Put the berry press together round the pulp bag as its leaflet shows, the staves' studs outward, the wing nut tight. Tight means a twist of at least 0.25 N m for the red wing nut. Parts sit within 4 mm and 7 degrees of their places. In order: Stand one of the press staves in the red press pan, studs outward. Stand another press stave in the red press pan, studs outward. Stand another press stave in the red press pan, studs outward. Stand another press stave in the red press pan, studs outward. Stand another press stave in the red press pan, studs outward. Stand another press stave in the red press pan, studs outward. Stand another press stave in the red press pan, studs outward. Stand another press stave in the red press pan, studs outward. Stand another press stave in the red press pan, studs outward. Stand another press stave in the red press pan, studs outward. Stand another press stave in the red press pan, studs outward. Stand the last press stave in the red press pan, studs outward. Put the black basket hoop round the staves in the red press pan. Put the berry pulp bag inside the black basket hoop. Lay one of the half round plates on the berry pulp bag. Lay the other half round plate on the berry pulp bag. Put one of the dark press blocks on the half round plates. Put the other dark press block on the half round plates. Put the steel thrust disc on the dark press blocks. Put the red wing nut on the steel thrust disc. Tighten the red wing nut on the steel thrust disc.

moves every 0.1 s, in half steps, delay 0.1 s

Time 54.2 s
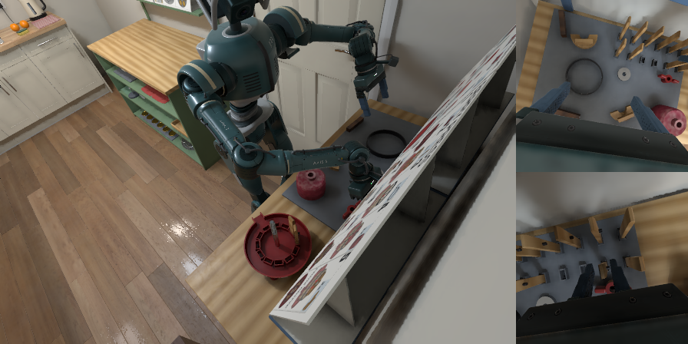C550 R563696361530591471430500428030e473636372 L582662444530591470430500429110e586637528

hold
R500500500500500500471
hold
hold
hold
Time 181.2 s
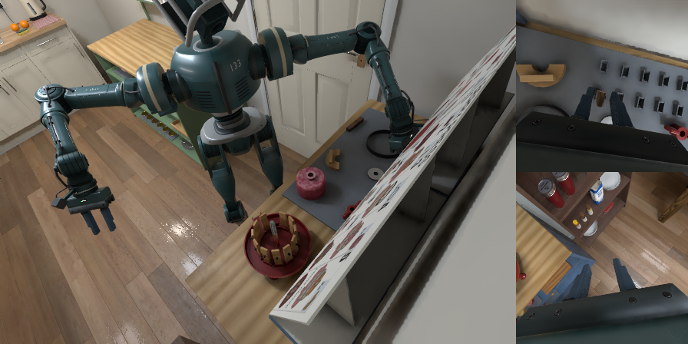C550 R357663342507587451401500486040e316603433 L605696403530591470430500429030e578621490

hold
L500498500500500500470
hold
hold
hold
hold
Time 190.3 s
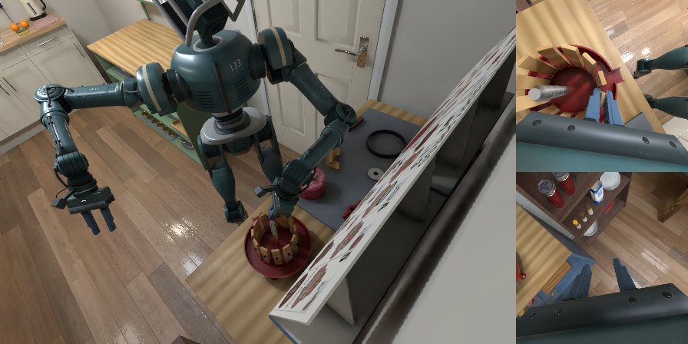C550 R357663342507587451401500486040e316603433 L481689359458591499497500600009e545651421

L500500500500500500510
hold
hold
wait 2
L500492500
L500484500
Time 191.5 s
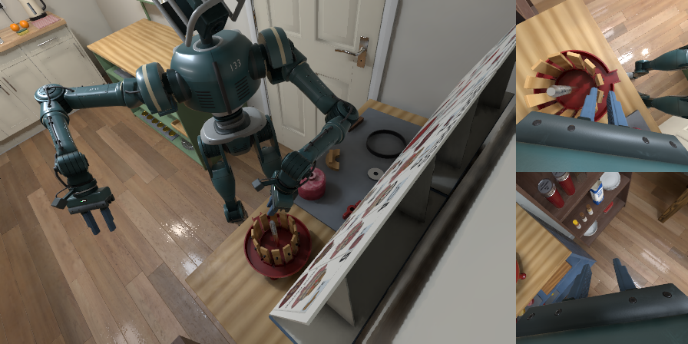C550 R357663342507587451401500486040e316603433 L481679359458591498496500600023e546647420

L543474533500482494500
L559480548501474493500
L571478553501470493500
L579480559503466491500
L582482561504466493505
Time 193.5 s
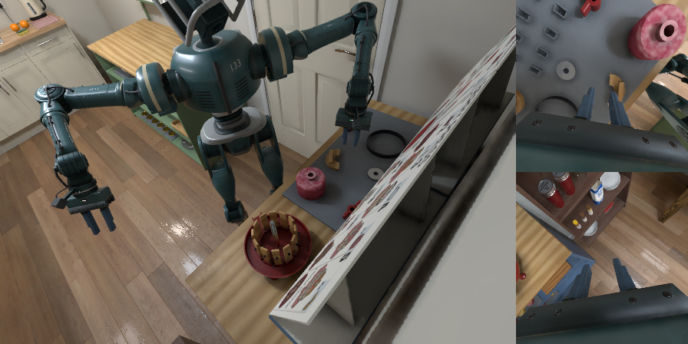C550 R357663342507587451401500486040e316602433 L560684425496599490406500535026e575605501

L574526573508468497500
L573528572510468498500
L568530565510470498500
L560540556510474498500
L549548547507478498500
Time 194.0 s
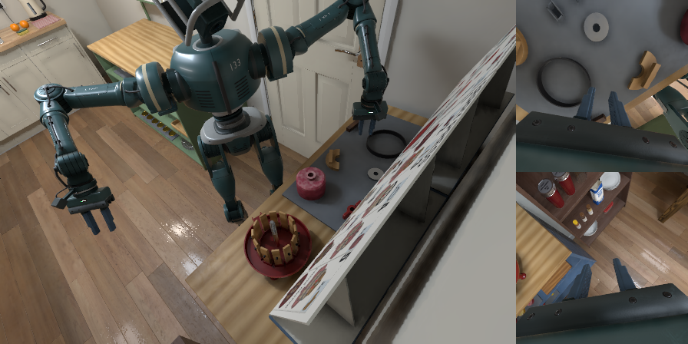C550 R357663342507587451401500486040e316602433 L578692443500600498400500508026e570597507

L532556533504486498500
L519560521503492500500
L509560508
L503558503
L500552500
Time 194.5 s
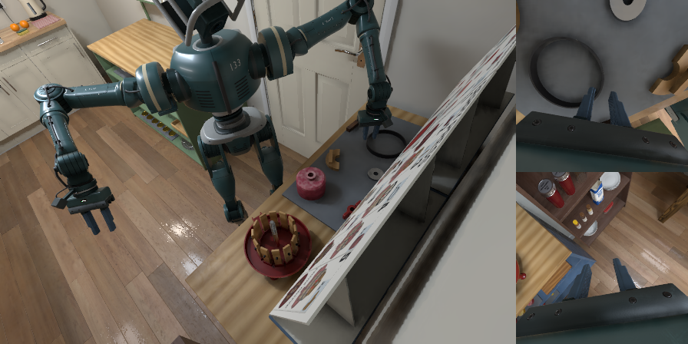C550 R357663342507587451401500486040e316602433 L583707448500600500400500501026e573602503

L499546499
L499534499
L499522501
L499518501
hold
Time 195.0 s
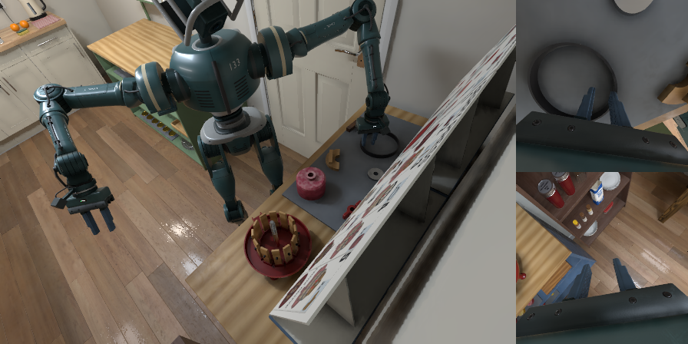C550 R357663342507587451401501486040e316602433 L583713447500600500400500501025e575605500

hold
L499510501
L499502501
L499494501
L499490501
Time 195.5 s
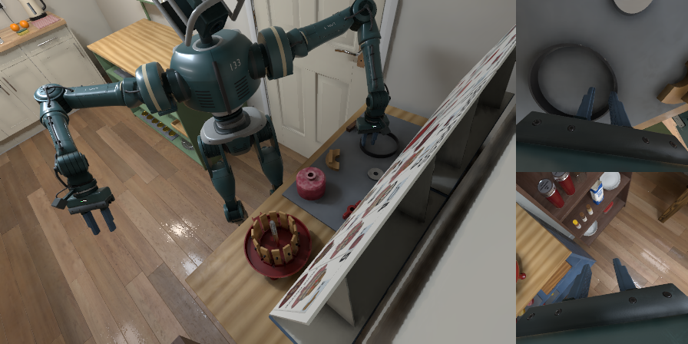C550 R357663342507587451401500486040e316602433 L583713448499600500400499501026e575605501

L500486500
L501486499
L501490499
L500494500
L500496500
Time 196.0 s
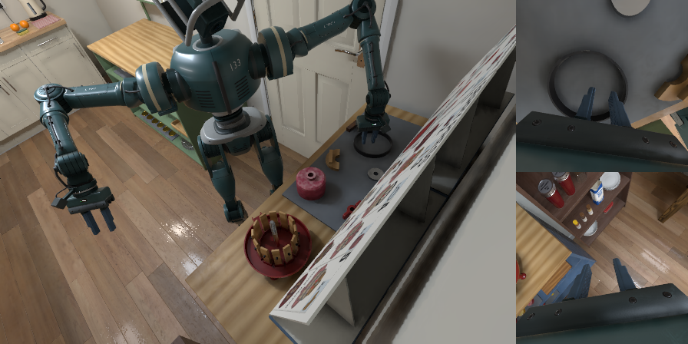C550 R357663342507587451401500486040e316602433 L583710448500600500400500501026e574603502

hold
hold
hold
L496502502
L493502502
L486502503
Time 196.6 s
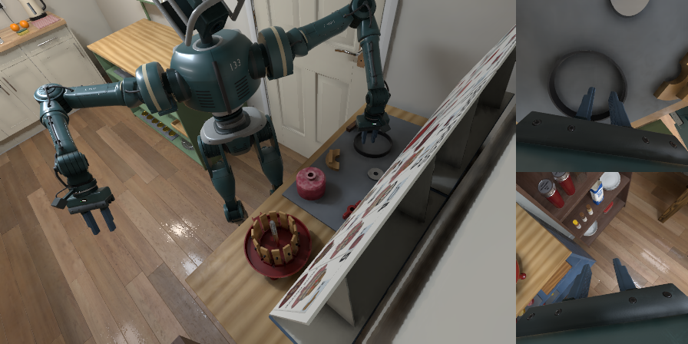C550 R357663342507587451401500486040e316602433 L582710448500600500400500501026e574603502

L480500503
L475500506
L472502506500500500505
L470502505
L470500505500500500496
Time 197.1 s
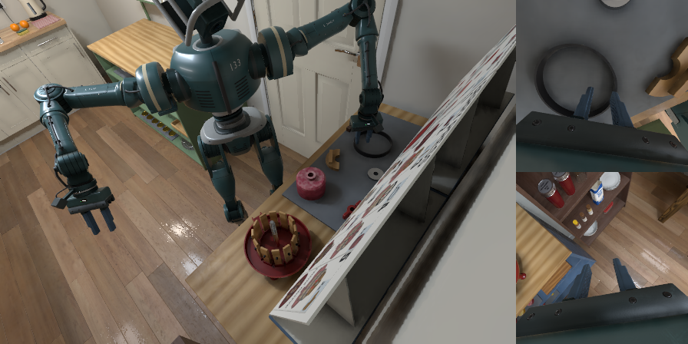C550 R357663342507587451401500486040e316602433 L575710449500600500400500501031e574602502

L475500504
L479500505
L486502503
L490502505
hold
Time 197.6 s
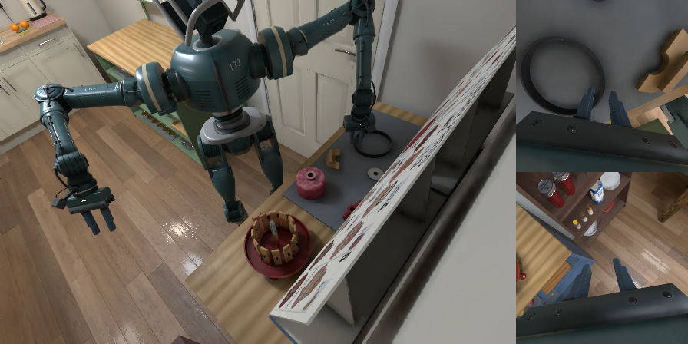C550 R357663342507587451401500486040e316602433 L570710450500600500400500501027e573601502

L499500501500500500504
hold
hold
L500500500500500500497
hold
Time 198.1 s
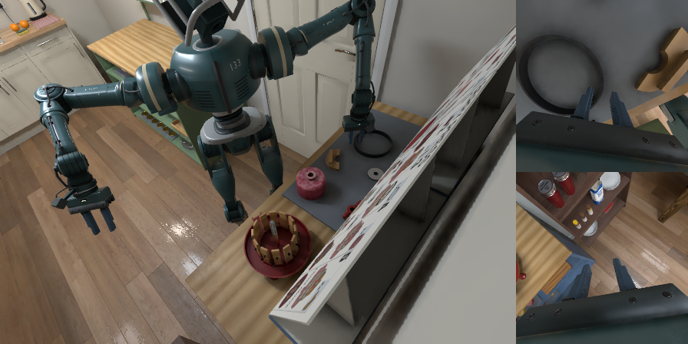C550 R357663342507587451401500486040e316602433 L570710450500600500400500501028e573601502

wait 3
L500502500
L501506499
L500510500
L500512500
L500512500
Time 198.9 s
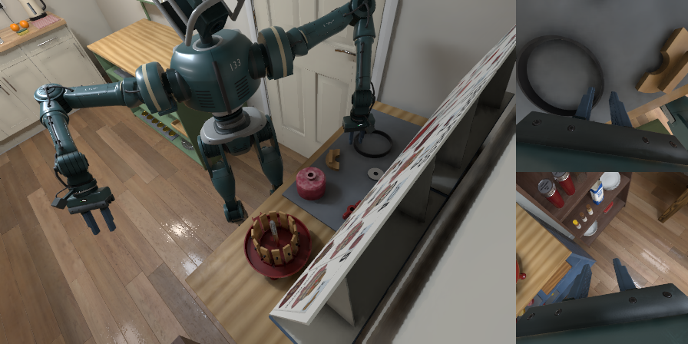C550 R357663342507587451401500486040e316602433 L570712450500600500400500501028e574602502

L500512500
L500512500
L501510501
L501508501
L499508501
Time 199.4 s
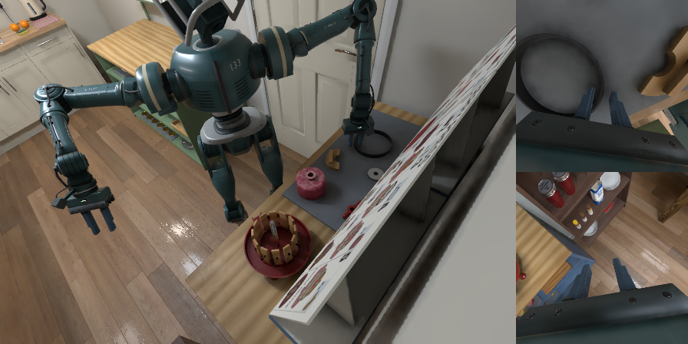C550 R357663342507587451401500486040e316602433 L570715450500600500400500501028e575604501

L499506501
hold
hold
hold
L500500500500500500472
hold
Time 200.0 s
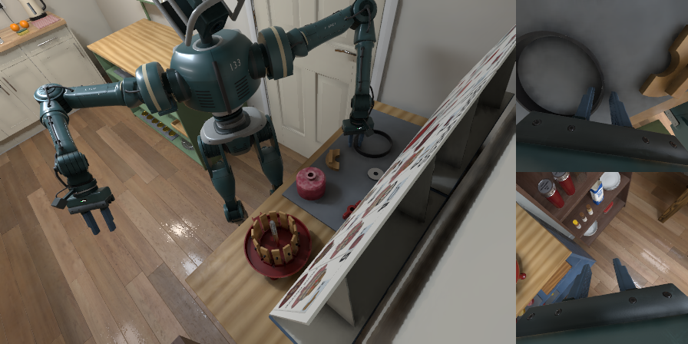C550 R357663342507587451401500486040e316602433 L570716451500600500400500501028e575605500

hold
hold
hold
hold
hold
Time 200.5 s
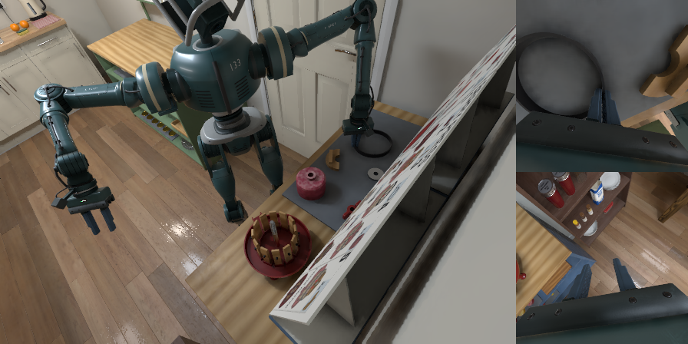C550 R357663342507587451401500486040e316602433 L570716451500600500400500501004e575605500

hold
L500498500
L500494500
L500488497
L500484497
L501482499
L501478499
L500474500
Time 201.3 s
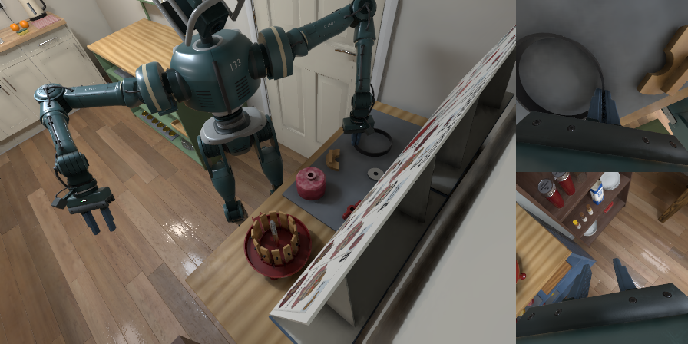C550 R357663342507587451401500486040e316602433 L570713450500600500400500501003e574602502

L500474500
L501478501e492492512
L500480500
L500484500
L500488500
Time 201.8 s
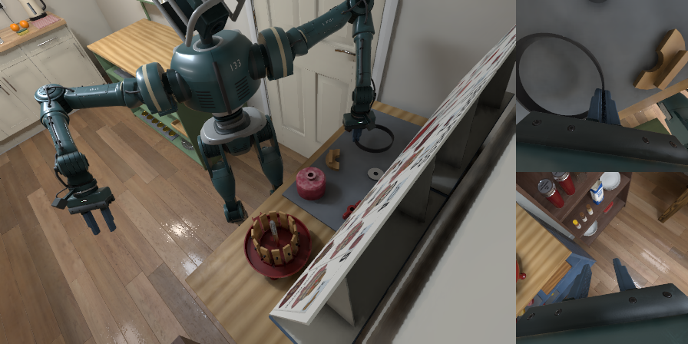C550 R357663342507587451401500486040e316603433 L570707450500600500400500501003e572599504

L500494500
hold
L501498499500500497500
hold
L500498500
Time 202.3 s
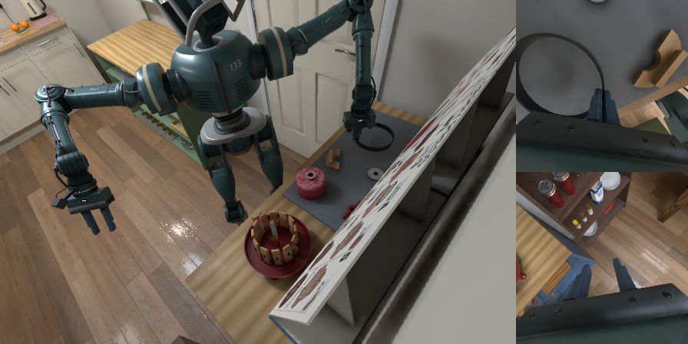C550 R357663342507587451401500486040e316603433 L570706450500600500400500501003e572599504

hold
hold
L500496497
L498494493
L497490486499502499500
L497486483
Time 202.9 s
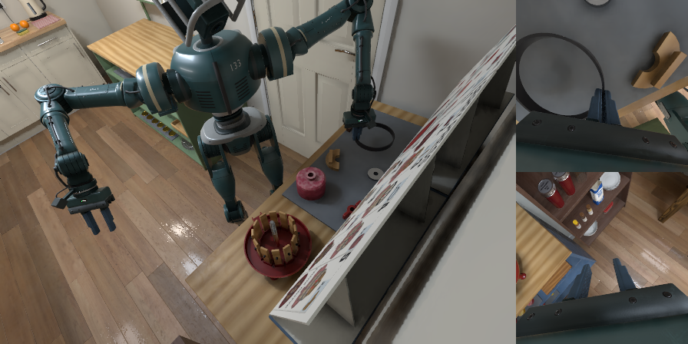C550 R357663342507587451401500486040e316603433 L570705449500600500400500501003e572599504

L495482479499504499500
L494478475497504500500
L493476469497504500500
L493472463497504500500
L492468459497506500500
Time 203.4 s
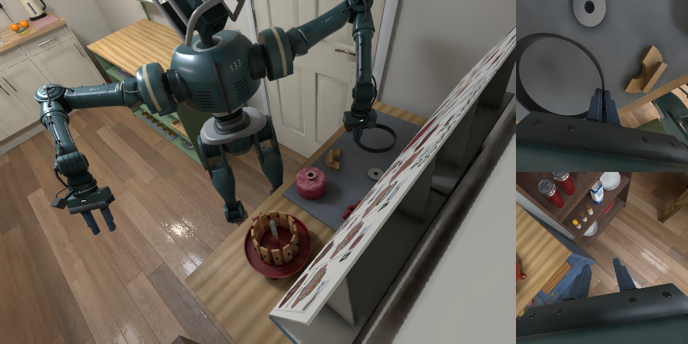C550 R357663342507587451401500486040e316603433 L568699442500600498400500505003e573600504

L492466456496506499500
L487466455496508499500
L483466454496508499500
L482464452496508499500
L477464451497508500500
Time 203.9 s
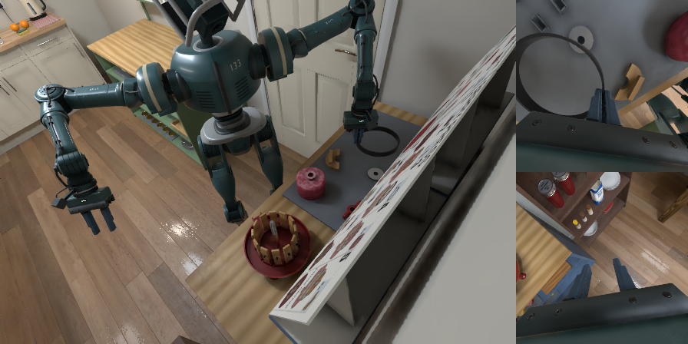C550 R357663342507587451401500486040e316603433 L565690430500600495401501511003e575605501

L470464450496510502500
L465466450494512500500
L459468450494512500500
L453468450496514499500
L449468449497514500500
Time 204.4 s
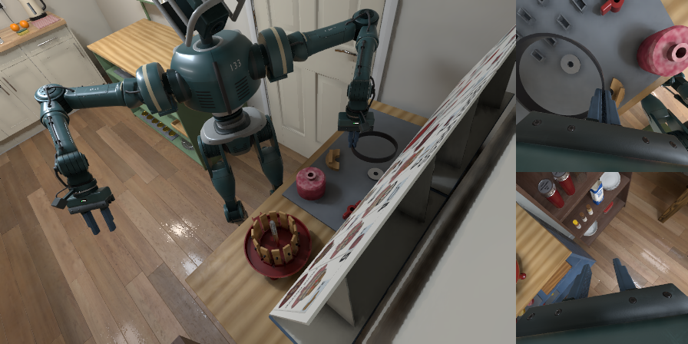C550 R357663342507587451401500486040e316603433 L555682417498600491402500522003e578615493

L445468448494514500500
L443470449494514500500
L443470452496514502500
L441470452496514502500e498542426
L441470452496514502500
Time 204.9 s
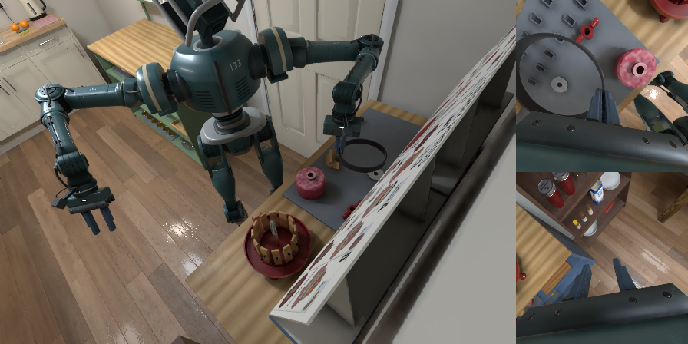C550 R357663342507587451401500486040e316603433 L542674405496599488406500533003e579627480

L441472452494516500500
L439474451496514502500
L441476452496514502500
L441476452497514500500
L438478452497512500500
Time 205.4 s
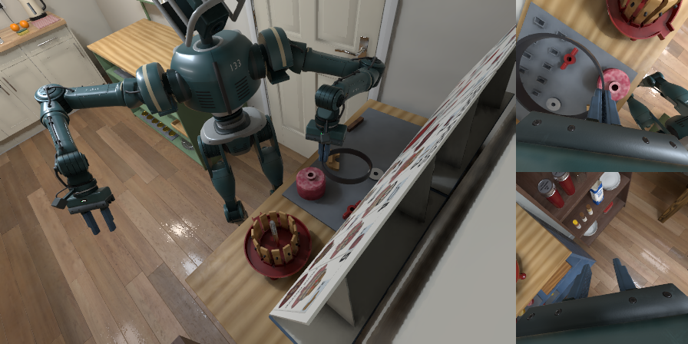C550 R357663342507587451401500486040e316603433 L524667391493599486411500546003e574637454

L435480452497512500500e468500417
L434484454499512499500e468486423
L437484457500512500500e465484426
L435486458501510499500e463478429
L434490457501508499500e458476430
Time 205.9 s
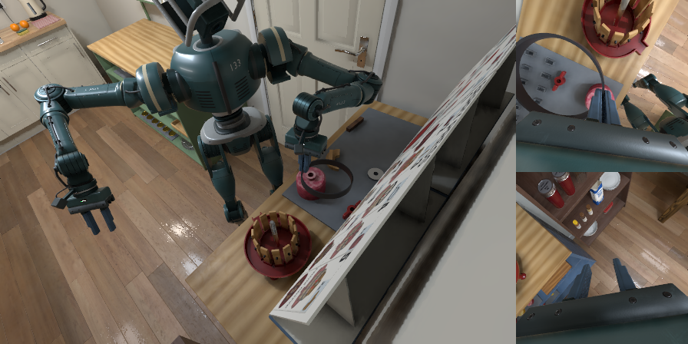C550 R357663342507587451401500486040e316603433 L507663379491599487416500555003e565635433

L434490457500508497500e453482433
L435496458503510497500e452480438
L437494457503510497500e452470441
L437492457501508499500e448472445
L434492459500508497500
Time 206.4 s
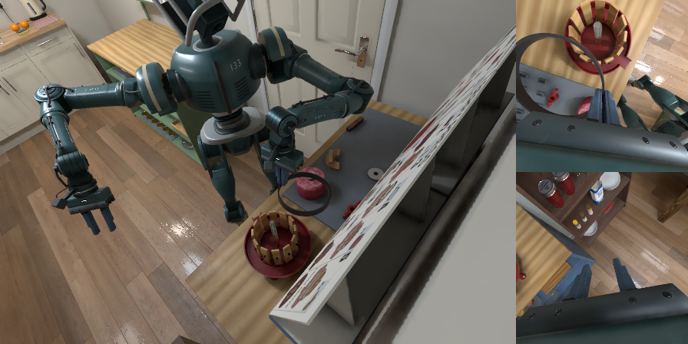C550 R357663342507587451401500486040e316603433 L490661368492599491421500561003e551629417

L431492460501508496500
L432494458503508497500
L437494459503508497500
L445506465501508496500
L455520472503508494500
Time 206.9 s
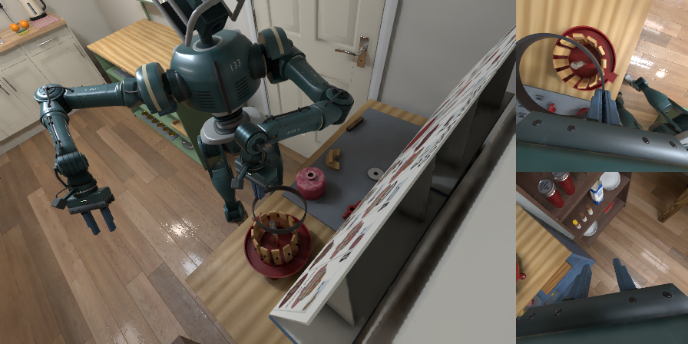C550 R357663342507587451401500486040e316602433 L473661357495600494426500567003e534625405

L473534482505504494500
L487544493505502494500
L496546499504500493500
L499542501503500494500
L499534501503500497500
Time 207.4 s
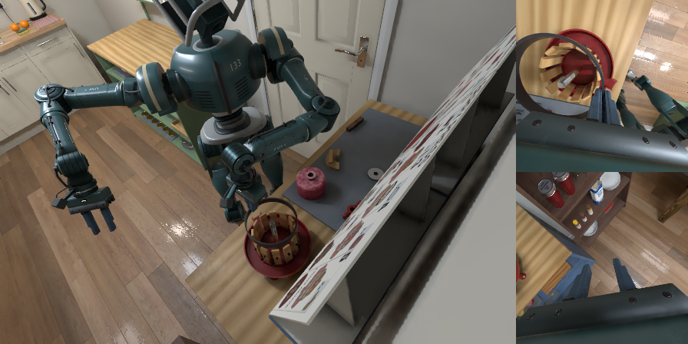C550 R357663342507587451401500486040e316602433 L469671355500600499428500569003e526629403

L501530501
L503526500
L503520500
L501514499
L501510499
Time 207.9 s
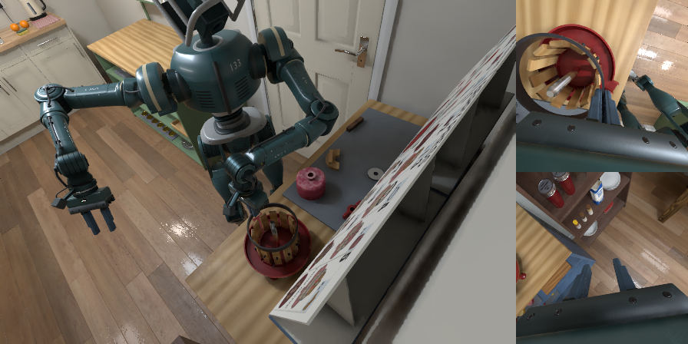C550 R357663342507587451401500486040e316602433 L469678355500600500427500569003e526632403

hold
hold
L500498500
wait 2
L500500500
L500502500
L500504500
L500506500
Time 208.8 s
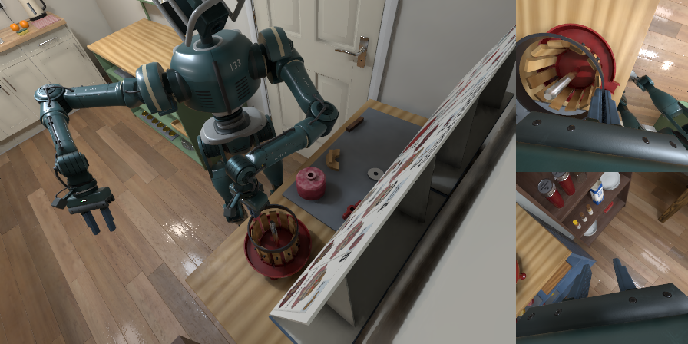C550 R357663342507587451401500486040e316602433 L469679355500600500428500569003e526633404

L500506500
L501506501
L501506501
L500504500
L499504499
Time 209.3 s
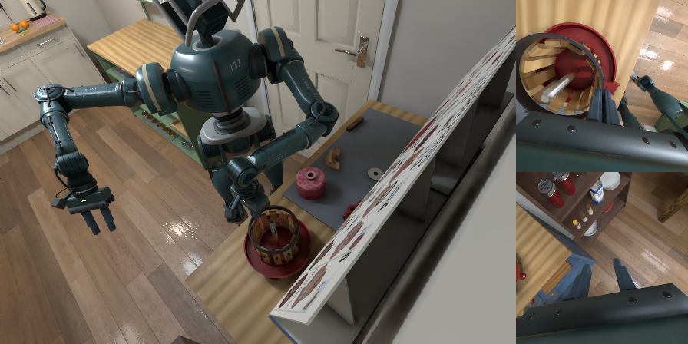C550 R357663342507587451401500486040e316602433 L470681355500600500428500569003e526634404

L500502500
L500502500
L500502500
L500502500
L500502500
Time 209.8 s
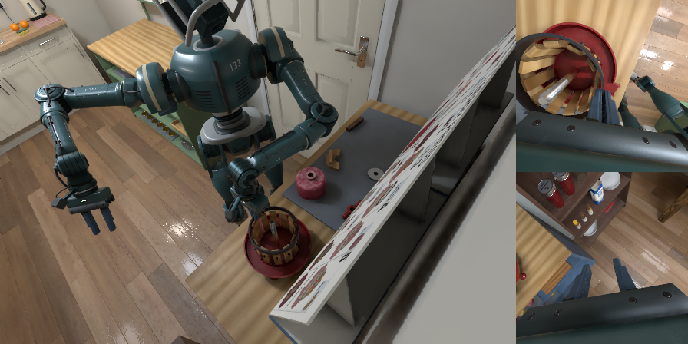C550 R357663342507587451401500486040e316602433 L470682355500600500428500569003e526634404

hold
hold
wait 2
L500500500501500499518
hold
hold
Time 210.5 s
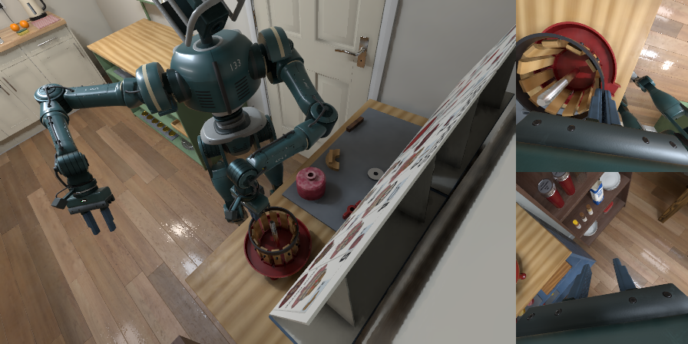C550 R357663342507587451401500486040e316602433 L469683355500600501428499569008e526634404

hold
hold
hold
L501498501
L501496501
L500494500
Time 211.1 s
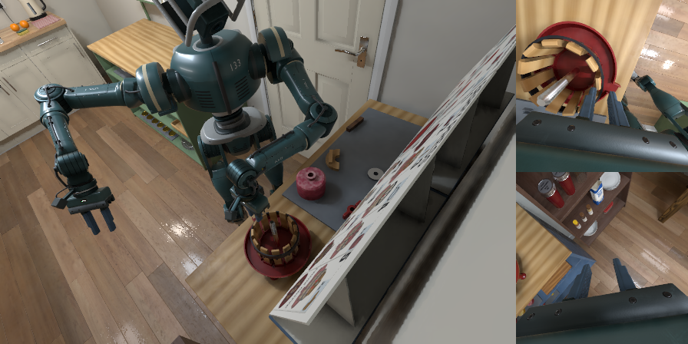C550 R357663342507587451401500486040e316602433 L470682355500600501428500569021e526634404

Le506492500
hold
hold
hold
L500496500500500500504
L500488500500500500503
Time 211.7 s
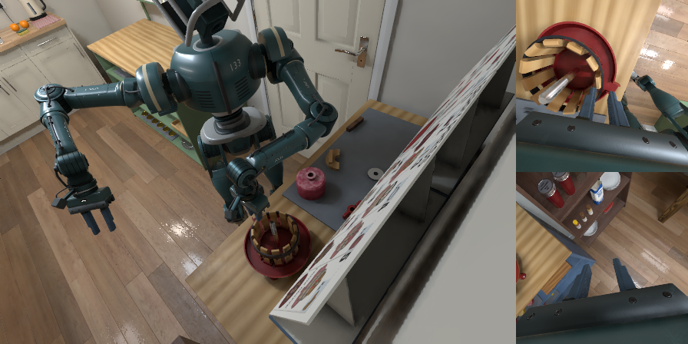C550 R357663342507587451401500486040e316602433 L470682355500600501428500569022e526634404

L499480499
L499474499500500500504
L501466501
L506462508499498501506
L520468519497496503500
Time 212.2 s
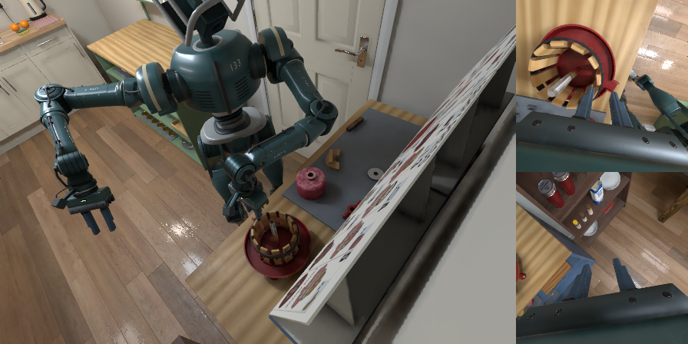C550 R357663342507587451401500486040e316602433 L470675355500600501427500569032e527630403

L532478530496492502504
L545492540497490503500e560500527
L548500545496488504503
L551504551496486504500
L554506554496486504503
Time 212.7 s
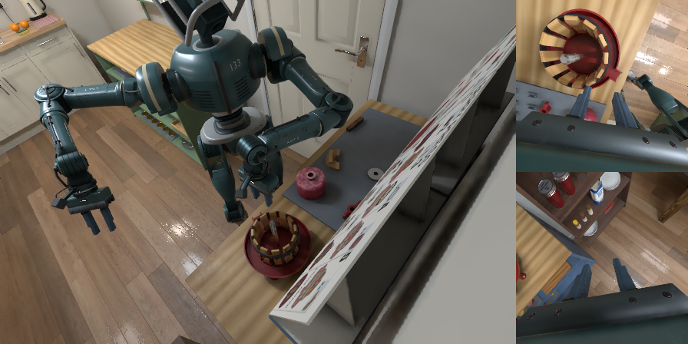C550 R357663342507587451401500486040e316602433 L480671365497600496422500562039e543632411

L555506555496488504500
L555504555496488504504
L554504554494486503500
L555506552494486503503
L555506549494488503500
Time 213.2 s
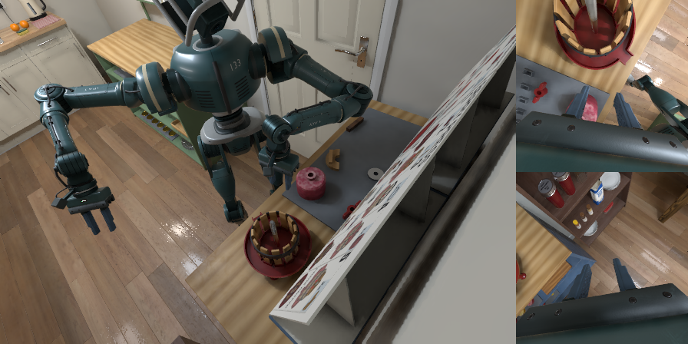C550 R357663342507587451401500486040e316602433 L493672378495599491415500553046e557634423

L555506549496488504503
L555506549497486503500
L558506549496486502504
L555506547494488503500
L551510545494488503500
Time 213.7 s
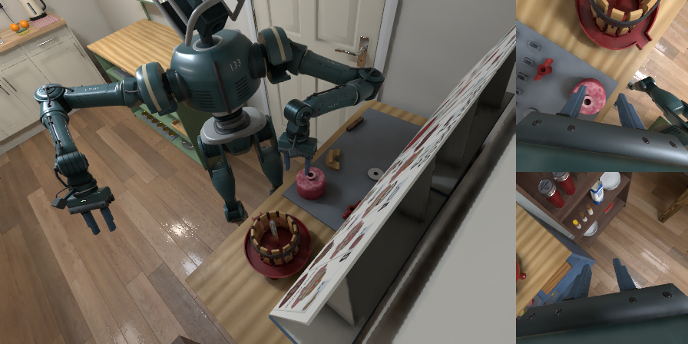C550 R357663342507587451401500486040e316602433 L507674391493599485410500543056e570634443

L542520540496490502500
L533532532497492500500
L522538521
L512542511500498500504
L504542504
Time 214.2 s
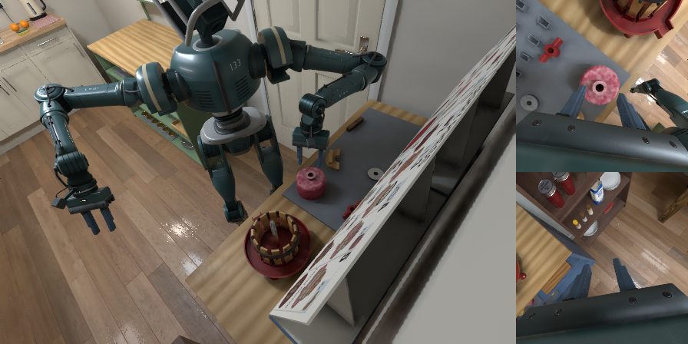C550 R357663342507587451401500486040e316602433 L518681400493598481406500535056e577633462

L500540500
L500532500
L500528500
L501520499
L499514499500500500503
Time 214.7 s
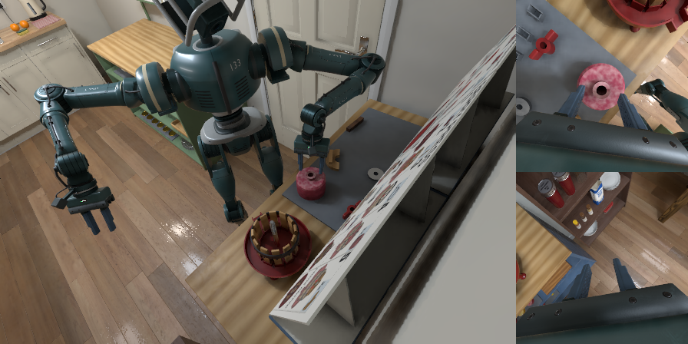C550 R357663342507587451401500486040e316602433 L518690400493598481406500535060e576636463

hold
L500502500500500500494
hold
hold
hold
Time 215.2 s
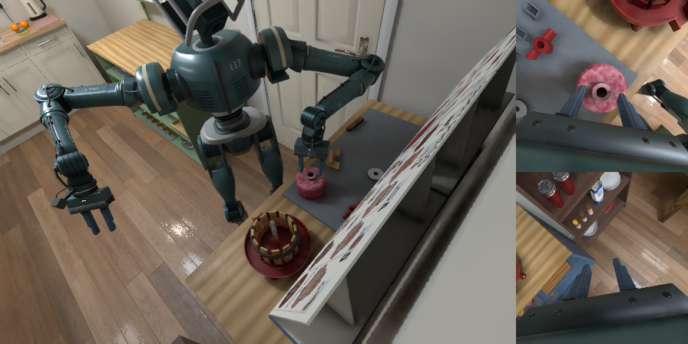C550 R357663342507587451401500486040e316602433 L518692400493598481406500535057e576636463

hold
L500504500
L500508500
L500512500
L500512500
L499512501
L499512501
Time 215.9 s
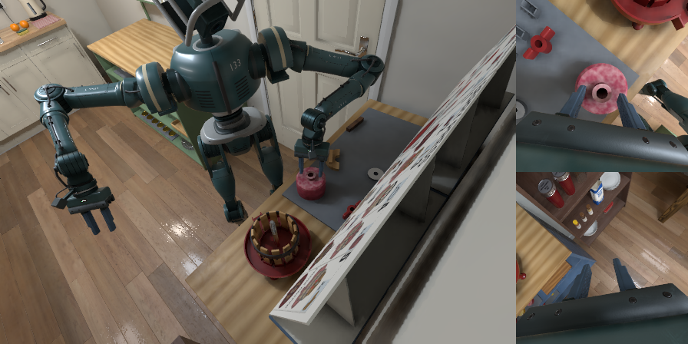C550 R357663342507587451401500486040e316602433 L518694400493598481406500535057e576637463

L500512500e501496499
L499510499
L501506499
L500506500
hold
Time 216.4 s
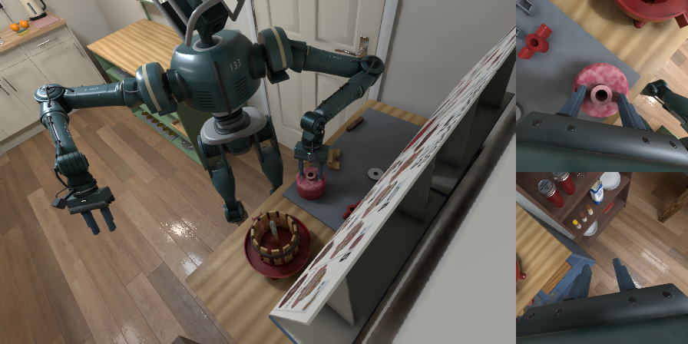C550 R357663342507587451401500486040e316602433 L518696400493598481406500535057e576637463

hold
hold
L500500500500500500460
L500500500500500500460
L500500500500500500460
L500500500500500500460
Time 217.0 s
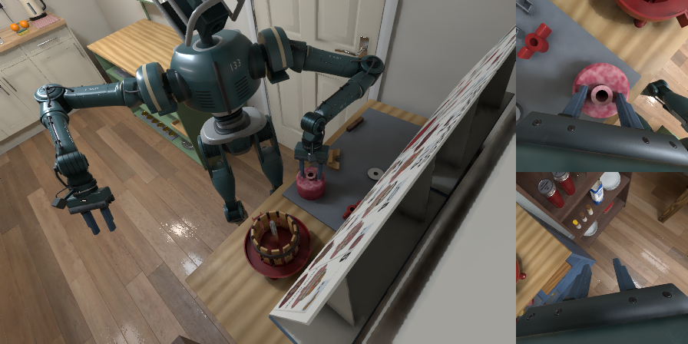C550 R357663342507587451401500486040e316602433 L518697400493598481406500535043e576637463

L500500500500500500461
L499500501
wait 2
L499498501
L499496501
L499492501
L500488500
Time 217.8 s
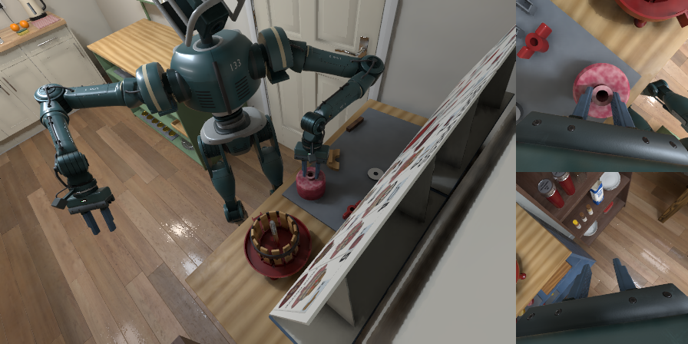C550 R357663342507587451401500486040e316602433 L518697400493598481406500535033e576637463

L500482497
L499480499
L500478500
L500474500
L500474500
